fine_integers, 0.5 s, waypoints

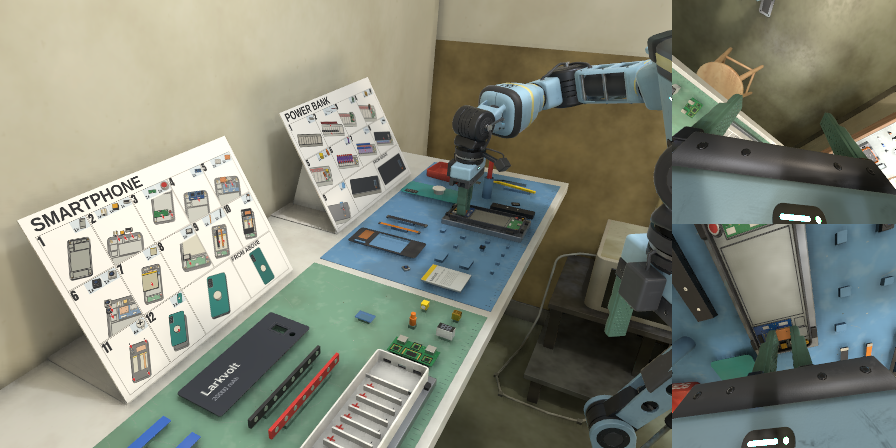R 431 -341 854, 0 1 -100, 37 93 1, 19. L 290 389 1041, 0 0 -100, -25 97 0, 110. Base. Camera 530 855 1418, 16 -87 -46, -98 -17 0
43073,-34083,85431,-5863,-30852,-129,1854,28988,38943,104067,4033,-31122,-26,11000,0,0,0

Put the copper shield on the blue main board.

42966,-34009,85248,-5866,-30870,-61,1595,28998,38919,104084,4033,-31124,-27,11000,-3,-9,0
